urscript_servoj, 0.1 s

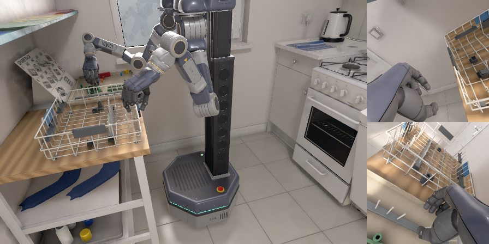R joints 17 47 -5 68 45 -114 -80, 532 -209 918, 0 0 -100, 8 100 0, 36, tips 15 21 124, 21 72 125, 4 72 126, -13 73 122, -28 75 109. L joints 91 28 -35 128 46 -102 -7, 344 420 1008, 17 0 -98, -95 -26 -17, 17, tips 15 -24 124, 15 -69 125, 6 -43 75, -10 -41 66, -21 -40 59. Torso joints 582. Base. Camera 339 1112 1328, -19 -85 -50, -97 25 -6
servoj([0.2927, 0.8212, -0.0858, 1.1799, 0.7786, -1.9849, -1.3987]) # right
rq_move(160) # right
set_thumb([0.015, 0.021, 0.124]) # right
set_index([0.021, 0.072, 0.125]) # right
set_middle([0.004, 0.072, 0.126]) # right
set_ring([-0.013, 0.073, 0.122]) # right
set_little([-0.028, 0.075, 0.109]) # right
servoj([1.5918, 0.4877, -0.6179, 2.2356, 0.7963, -1.7862, -0.1278]) # left
rq_move(210) # left
set_thumb([0.015, -0.024, 0.124]) # left
set_index([0.015, -0.069, 0.125]) # left
set_middle([0.006, -0.043, 0.075]) # left
set_ring([-0.010, -0.041, 0.066]) # left
set_little([-0.021, -0.040, 0.059]) # left
set_torso([0.582])
set_base([0.000, 0.000, 0.0000])

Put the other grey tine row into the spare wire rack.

servoj([0.3127, 0.7928, -0.1107, 1.1078, 0.7695, -1.9456, -1.5185]) # right
set_middle([0.006, -0.044, 0.075]) # left
set_little([-0.021, -0.039, 0.059]) # left
set_base([0.000, 0.000, -0.0002])
